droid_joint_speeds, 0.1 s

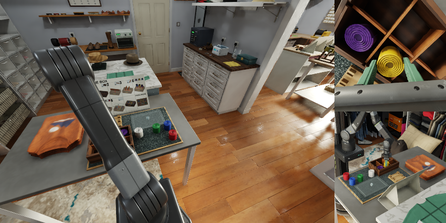R joints -24 44 89 0 46 -20, 536 143 92, 0 0 -100, -70 71 0, 55. Torso joints 472. Base. Camera -88 -27 728, 72 -25 -64, -33 -94 0

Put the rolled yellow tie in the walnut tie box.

[0.00, 0.08, 0.01, 0.00, -0.09, 0.04, 0.59, 0.000, 0.000, 0.000, 0.00]
